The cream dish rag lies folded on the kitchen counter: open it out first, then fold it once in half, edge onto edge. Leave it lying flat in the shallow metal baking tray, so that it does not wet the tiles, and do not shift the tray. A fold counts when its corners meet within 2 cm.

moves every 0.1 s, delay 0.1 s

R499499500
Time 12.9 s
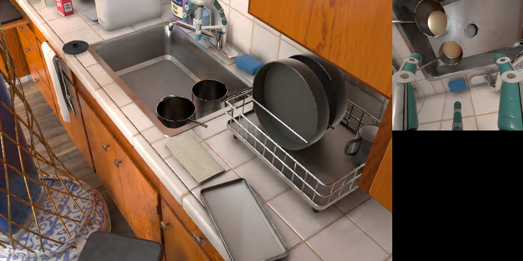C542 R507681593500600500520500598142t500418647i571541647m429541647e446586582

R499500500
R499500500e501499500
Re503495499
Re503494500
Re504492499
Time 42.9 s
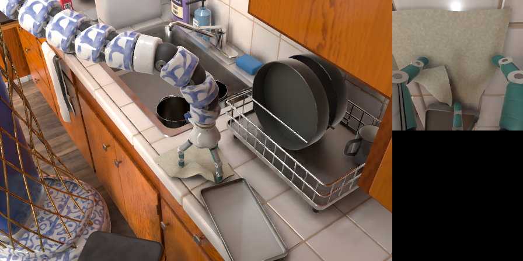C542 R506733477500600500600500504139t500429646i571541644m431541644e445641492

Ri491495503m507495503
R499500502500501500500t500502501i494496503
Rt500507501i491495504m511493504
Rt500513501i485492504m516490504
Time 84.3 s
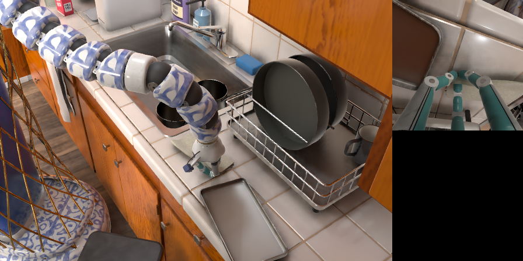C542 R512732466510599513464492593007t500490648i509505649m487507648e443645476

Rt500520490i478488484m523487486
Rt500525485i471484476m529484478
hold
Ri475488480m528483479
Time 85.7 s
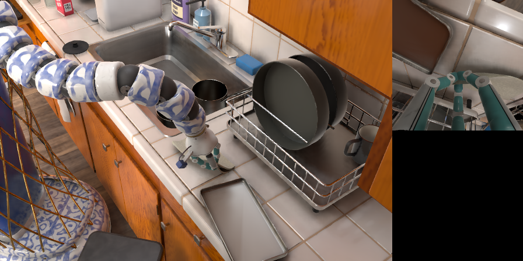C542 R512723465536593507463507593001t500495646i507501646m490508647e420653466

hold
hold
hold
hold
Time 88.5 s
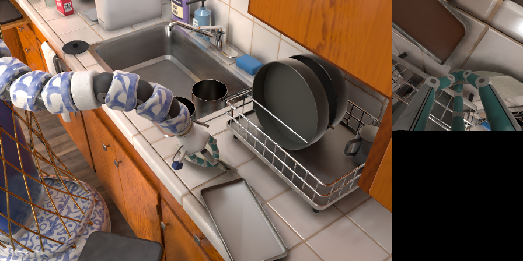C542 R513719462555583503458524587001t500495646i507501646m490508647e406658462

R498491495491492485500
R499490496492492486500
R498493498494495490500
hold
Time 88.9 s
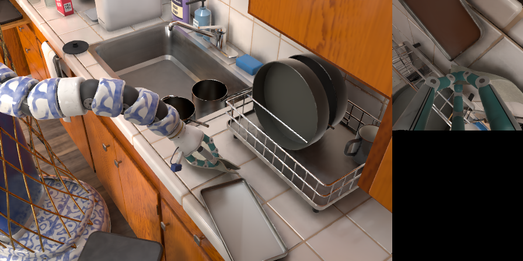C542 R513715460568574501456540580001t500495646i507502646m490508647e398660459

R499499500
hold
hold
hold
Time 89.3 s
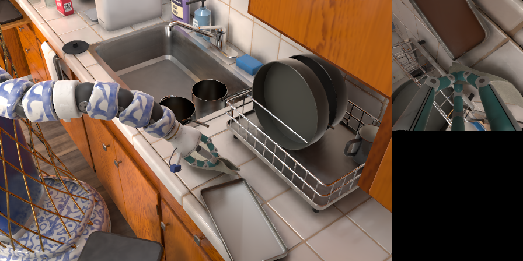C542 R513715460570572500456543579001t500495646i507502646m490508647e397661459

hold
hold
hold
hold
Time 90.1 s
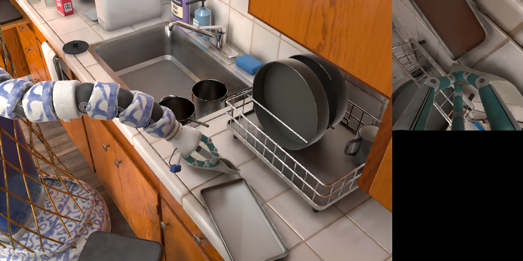C542 R513715460570572500456543579000t500495646i507502646m490508647e397661459

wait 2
R503499492
R506499482
R510499473
R511499470
R511500468
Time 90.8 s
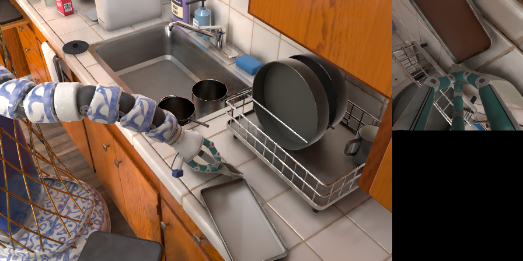C542 R515715453570572500456543579001t500495646i507502646m490508647e400660457

R512501467500502501500
R512504468501506503500
R511510467503510506500
R511513467503513507500
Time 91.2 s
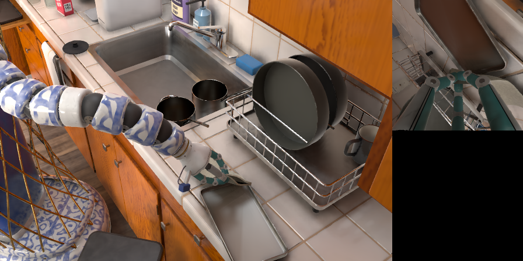C542 R519717441568573499458540581001t500495646i507502646m490508647e407658456

R511513468504514508500
R509514469504514508500
R509511470504514508500
R509510472504513507500
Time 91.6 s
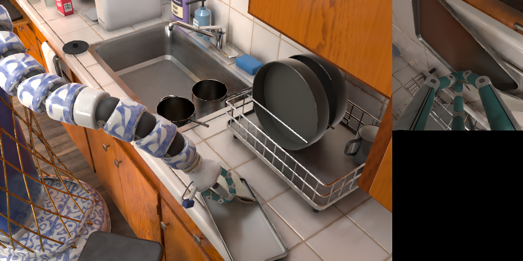C542 R523722429562578494468532589001t500495646i507501646m490508647e420654457

R509508472504514506500
R507507473505516504500
R507503474506518502500
R505503475507519501500e532479499
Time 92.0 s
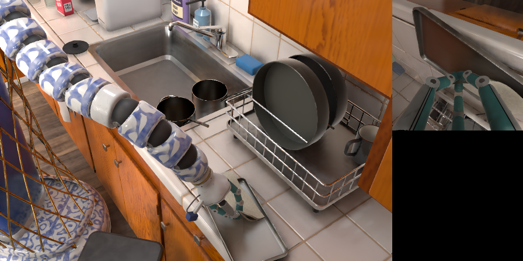C542 R526726419556582490481524595001t500495646i507501646m491508647e433647459

R504504476508519500500e530480494
R505503478507518500500m526482480e529478492
R503504480506517500500e527479491
R503503483506516499500e523480489
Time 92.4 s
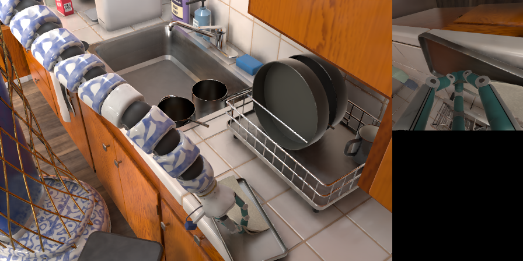C542 R528728410554583486503515599001t500495647i507501646m491509646e442641456

R499505485506514500500e520480486
R500501490504509499500e516482488
R499500495501505500500e511487494
Re507493498
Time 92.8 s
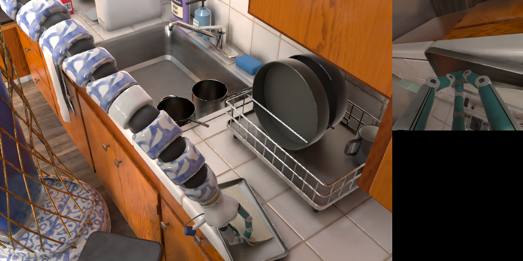C542 R529729405553583484517508598001t500495647i507501646m492509646e447636453

hold
hold
hold
hold
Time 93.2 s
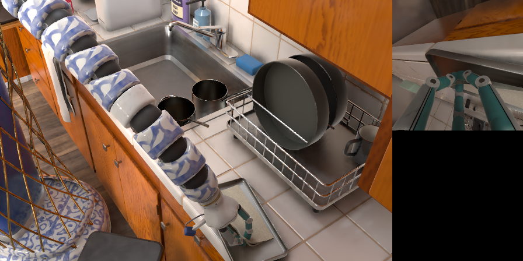C542 R529730405552584483518509598001t500495647i507501646m492509646e447635453

hold
R498497501
hold
hold
R499498502
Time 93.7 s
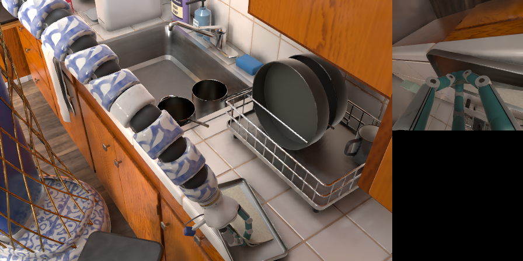C542 R529729404552584483518509598001t500495647i507501646m492509646e447635453

hold
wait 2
R500499499
R500499496
R500497495t500515490i480492486m519485486
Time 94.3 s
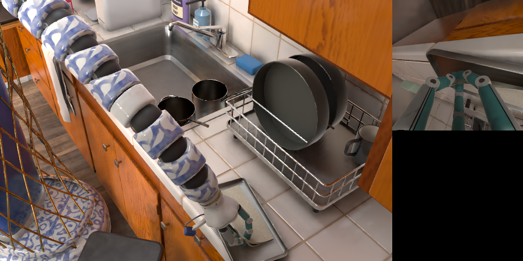C542 R529729404552584483519509598001t500495647i507501646m492509646e448635452

R499496497t500502496i493500495m507492495
R498496501t500491500i505507500m496498500
R498496502i505507501
R497496502t500488501i510511502m492500500
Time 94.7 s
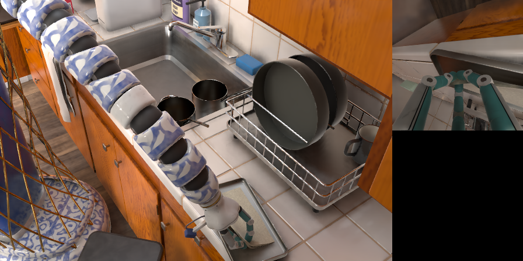C542 R529729403552584483518509598010t500487646i510504645m488508647e448634451

R497495500t500490500i509509501m494501499
R497495500i509507501m492503500
R497495501t500496500i505502500m495503500
R496493501t500497500i503501500m496503500
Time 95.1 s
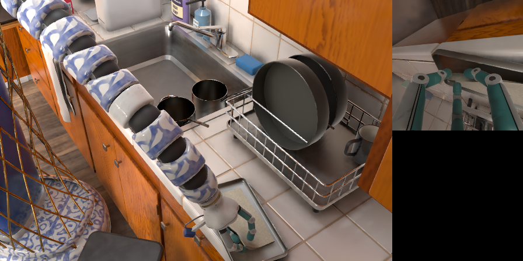C542 R528727402552584482519509598030t500478646i520513647m480510646e447635452

R493490500t500495500i503501500m496503500
R491485499e492498504
R489480497500500500500t500496500i504502500m496503500
R487474496
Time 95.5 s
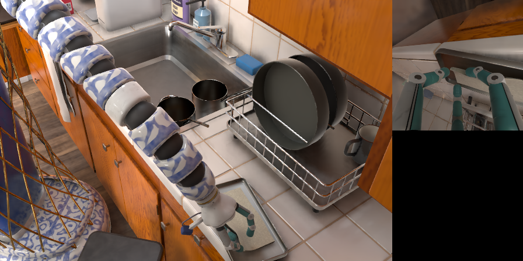C542 R526723402552584483518509598038t500473646i523514647m476513646e443634454

R485469497t500497500i503501500m497502500
R483464499i502501500e478492504
R483462501e478489504
R484466504
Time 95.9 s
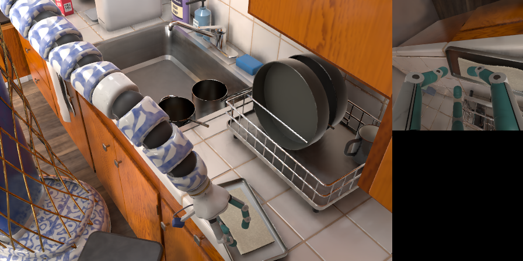C542 R521712401552584483518509598044t500470646i526515647m474515646e436632455

R487473505
R491484504
R496491503
hold
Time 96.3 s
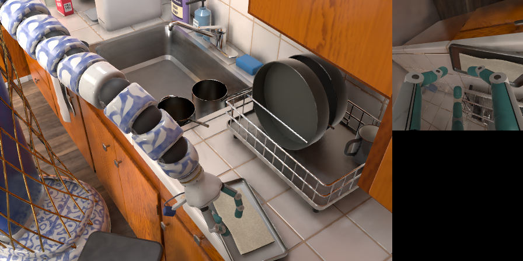C542 R517705402552584483519509598045t500470646i526515647m474515646e431630456

hold
hold
hold
R499498501
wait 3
R496500511501503500500t500491500i507504500m493504500
R494500521502506500500
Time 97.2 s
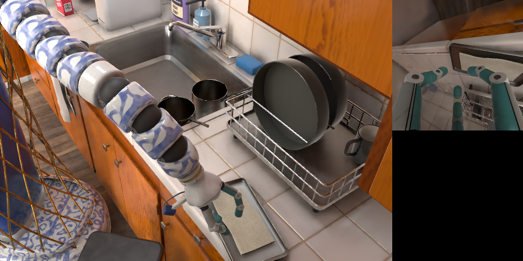C542 R517705402552584483519509598045t500469646i526515647m473515646e430630456

R495499524502507500500e493502517
R496497520502506500500t500498500i503502500e488506506
R496500518502505501500e482512495
R496500516502504501500e482512490
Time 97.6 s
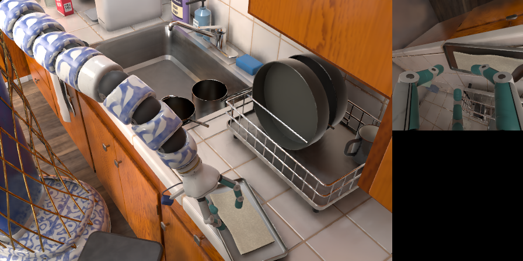C542 R516705408550584481526506596061t500461646i533519647m467519647e426632460

R496501517502503500500e484510492
R495501516502503500500e486508493
R495501516503504500500e488507494
R495500518503504500500e489506494
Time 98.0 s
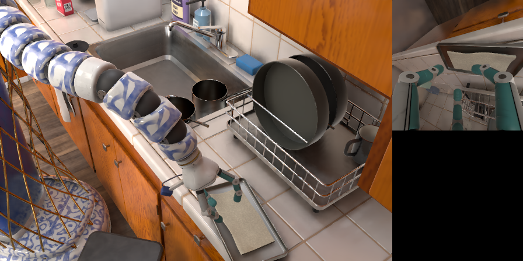C542 R515706414549585480530505595062t500461646i534520647m467519647e421635457

R494500528504507500500e486505497
R491501539505510500500e484506499
R489502548506513501500e483508500
R489503552506513501500
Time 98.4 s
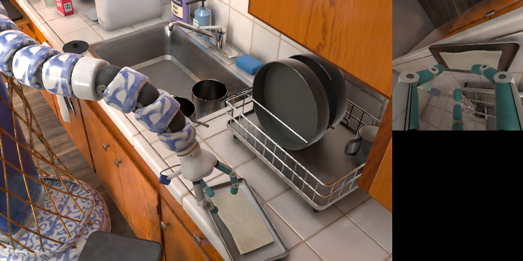C542 R513706424547586479540501592062t500461646i534520647m467519647e415637457

R488503552507514501500
R488503554507514501500
R489501553507514501500
R489502550507514501500
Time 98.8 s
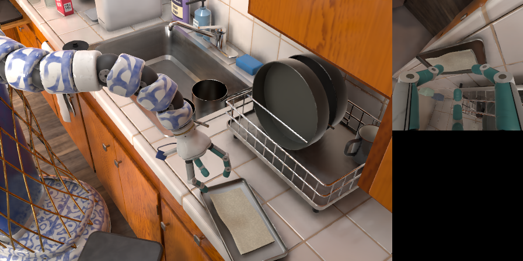C542 R509708442543588478555495584062t500461646i534520647m467519647e413638460

R491501545506512501500
R493501536505510501500
R495500528504507501500e501533514
R497499517e501535512
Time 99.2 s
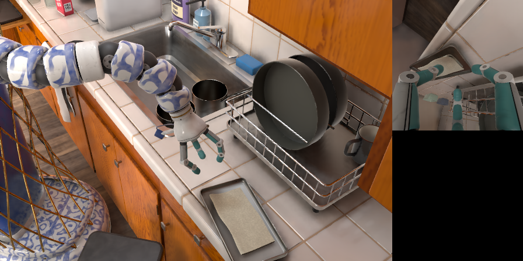C542 R506709457539589477566490575062t500461646i534520647m467519647e413639464

hold
R503492504
R503493501500501499500
hold
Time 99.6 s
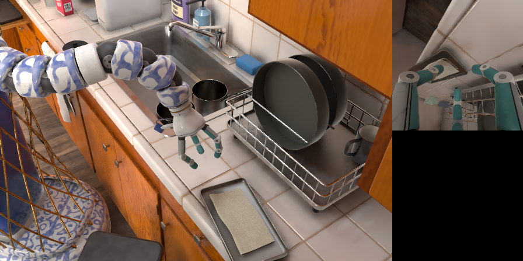C542 R506709460538590478567489573062t500461646i534520647m467519647e413647466

R499499501
hold
R504502494499496502500
R510504486498491505500
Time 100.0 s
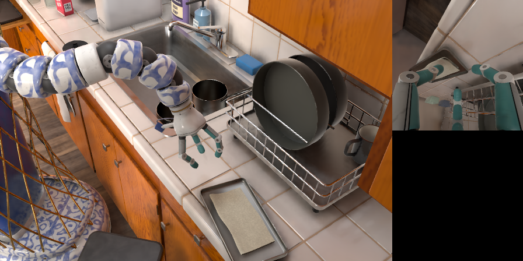C542 R506709459538590478568490573062t500461646i534520647m467519647e414647466

R515507476496486507500
R518508470495484509500
R520507469494482509500
R520507469493483509500
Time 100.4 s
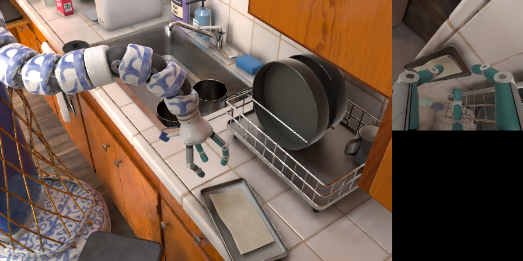C542 R511712450533592480556498583062t500461646i534520647m467519647e423644467

R518507472494484508500
R516507475494485508500
R513507478495486507500
R510509481495489505500
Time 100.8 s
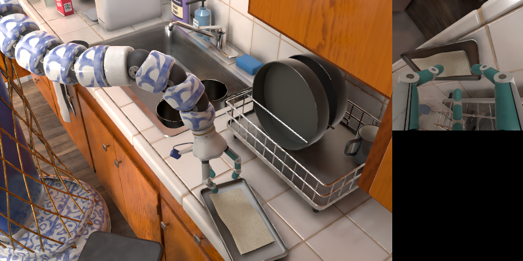C542 R517715440527594481538508592062t500461646i534520647m467519647e436640472

R507511485496493503500
R503514489
R501513492
R497513496
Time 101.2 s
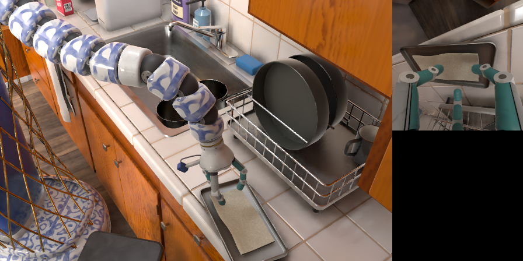C542 R520719435525595480530512595062t500461646i534520647m467519647e442638474

R495512498
R493509499
R493507499500500500500
R492506498
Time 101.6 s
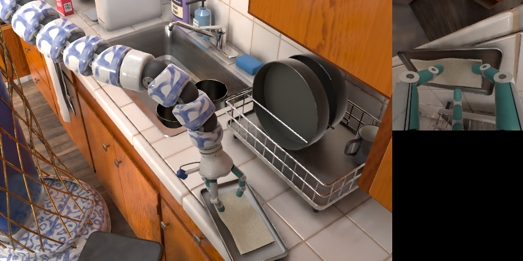C542 R519724433525595479530513594062t500461646i534520647m467519647e441641474

R492506498
R493505499
R495504499
R497503500
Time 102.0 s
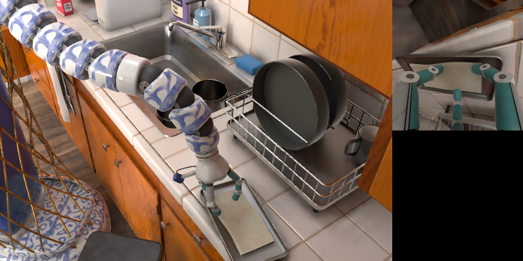C542 R516726432525595479530513595062t500461646i534520647m467519647e439643473

R498502501
R498502501
hold
hold
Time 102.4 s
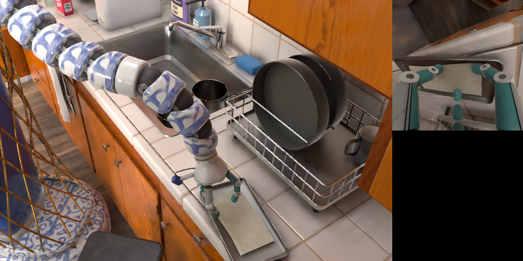C542 R516727432525595479530513595062t500461646i534520647m467519647e439643473

hold
R500494501
R499488502
R498483504
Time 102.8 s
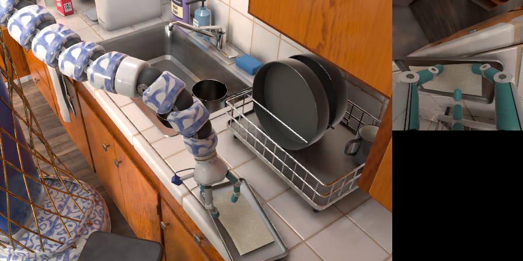C542 R516726432525595479530513595062t500461646i534520647m467519647e438643472

R497481507
R497477511
R494475515500501499500
R489477522502505498500
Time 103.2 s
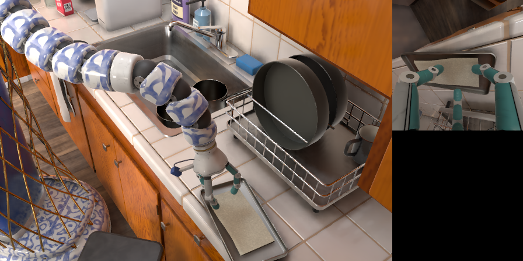C542 R515719435525594479531513594062t500461646i534520647m467519647e434642470

R488477528503509495500
R484480535505512494500
R482482540505514492500
R481483543506514492500
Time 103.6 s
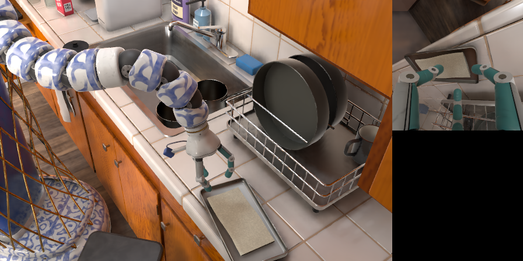C542 R510711446529593479543507590062t500461646i534520647m467519647e423644467

R481484541506513492500
R484486536505511493500
R488488530504510495500
R492491521503507497500
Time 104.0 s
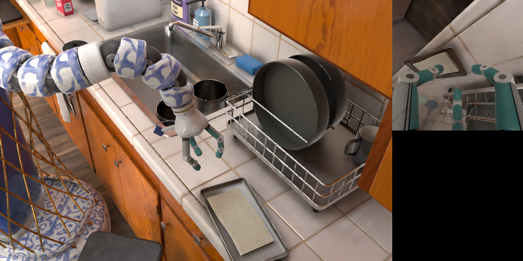C542 R505707459534591478556499583062t500461646i534520647m467519647e415646466

R496494512502504498500
hold
hold
hold
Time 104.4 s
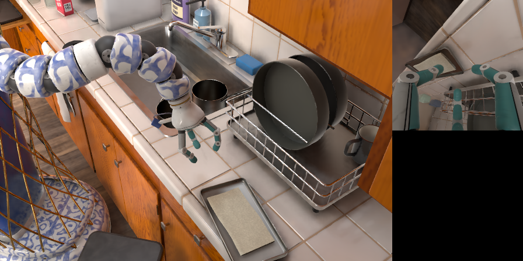C542 R504705461535591479559496581062t500461646i534520647m467519647e414646467

hold
hold
R499500502
hold
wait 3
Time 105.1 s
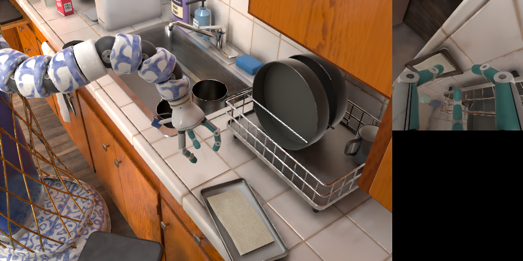C542 R504706462535591479559496581062t500461646i534520647m467519647e414646467

hold
hold
hold
hold
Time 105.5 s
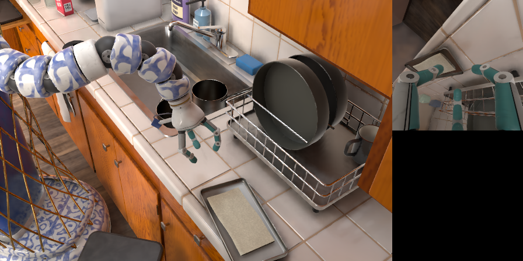C542 R504706462535591479558496581062t500461646i534520647m467519647e414646467

hold
hold
hold
hold
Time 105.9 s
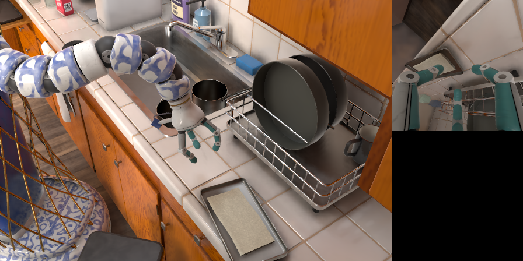C542 R504706462535591479558496581062t500461646i534520647m467519647e414646467

done
